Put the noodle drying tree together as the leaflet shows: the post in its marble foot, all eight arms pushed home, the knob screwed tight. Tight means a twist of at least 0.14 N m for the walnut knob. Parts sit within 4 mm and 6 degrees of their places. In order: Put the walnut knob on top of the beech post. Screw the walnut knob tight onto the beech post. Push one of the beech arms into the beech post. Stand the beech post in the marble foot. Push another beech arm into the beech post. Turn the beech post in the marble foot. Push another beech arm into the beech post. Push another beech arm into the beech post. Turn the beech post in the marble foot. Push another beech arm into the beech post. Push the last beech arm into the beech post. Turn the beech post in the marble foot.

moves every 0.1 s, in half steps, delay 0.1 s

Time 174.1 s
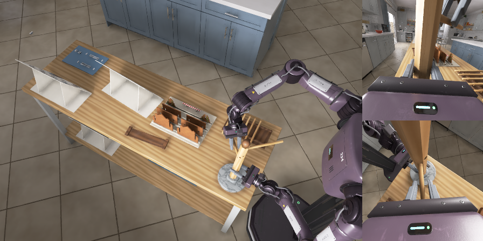C557 R561816412507589454401499483027e625737472 L560840399418500557557500582038e630812291

hold
R504476503
R502454511
R505452536500504500500
R512462562500510500500
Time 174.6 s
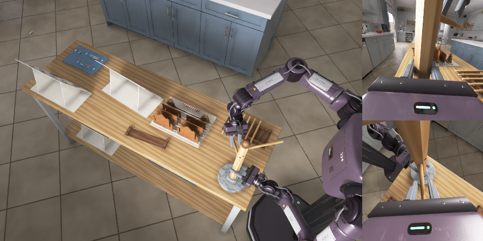C557 R562808416506589454401499485027e628734474 L560840399418500558558500582038e630812291

R515478580500514500500
R517496591500514500500e540494533
R518504595498514500500
R520502596500516500500
R520500594500516500500e536488522
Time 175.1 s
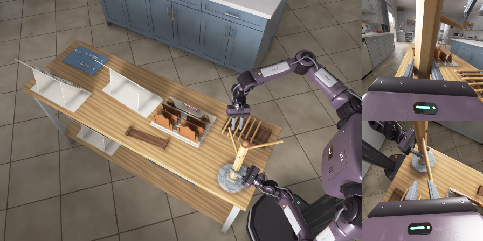C557 R566806442499588453400499499027e641733484 L560840399418500558558500582038e630813290

R521504590500516500500
R524514582500518500500 L504500499500506500500
R537532571500518498500 L504500499500510500500
R550552545500518498500 L506498501500518500500
R560566518500518500500 L508496502500526500500e464476464
